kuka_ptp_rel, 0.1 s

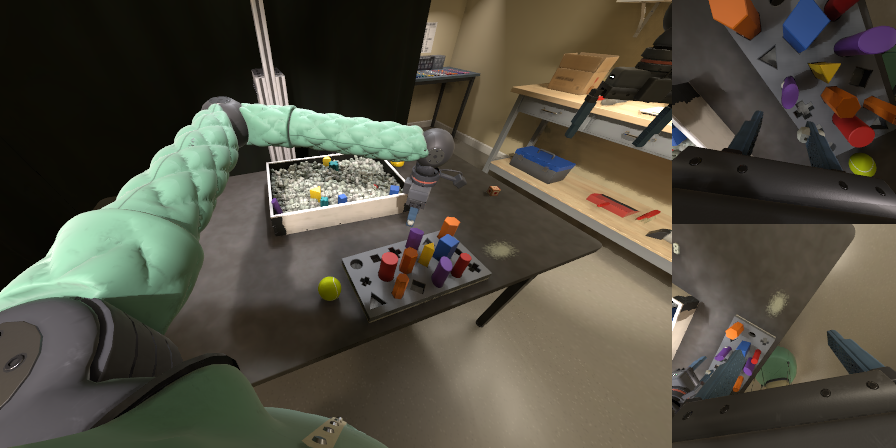R joints 91 45 -65 90 -90 115 -135, 834 -305 399, 0 0 -100, 0 -100 0, 110. L joints 94 34 -95 112 91 -86 -15, 695 33 159, 1 0 -100, -100 5 -1, 55. Torso joints 579. Base. Head 24 42. Camera 141 31 594, 67 31 -68, 41 -91 -1

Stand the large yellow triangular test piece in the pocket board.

R: PTP_REL {A1 0.03, A2 -0.02, A3 0.00, A4 -0.07, A5 0.01, A6 0.03, A7 -0.03}
L: PTP_REL {A1 0.29, A2 2.15, A3 -0.21, A4 0.27, A5 0.08, A6 0.08, A7 -5.03}
